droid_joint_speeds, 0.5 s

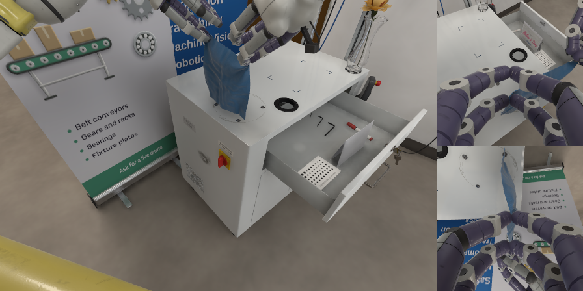R joints 144 5 -136 92 -25 25 82, 784 130 1135, 40 54 -74, -80 60 0, 0, tips 30 -8 235, 29 15 236, -29 8 236, -29 -11 235. L joints 90 44 -64 75 -69 76 -125, 897 277 1140, 28 -69 -67, -93 -38 0, 0, tips 29 8 235, 29 -11 236, -29 -13 236, -29 11 236. Torso joints 530. Camera 149 23 1397, 67 20 -71, 29 -96 0

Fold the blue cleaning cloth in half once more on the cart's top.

[0.00, 0.00, 0.00, 0.00, 0.00, 0.00, 0.00, 1.00, 0.000, 0.000, 0.000, 0.000, 0.000, 0.000, 0.000, 0.000, 0.000, 0.000, 0.000, 0.000, 0.00, 0.00, 0.00, 0.00, 0.00, 0.00, 0.01, 1.00, 0.000, 0.000, 0.000, 0.000, 0.000, 0.000, 0.000, 0.000, 0.000, 0.000, 0.000, 0.000, 0.000]
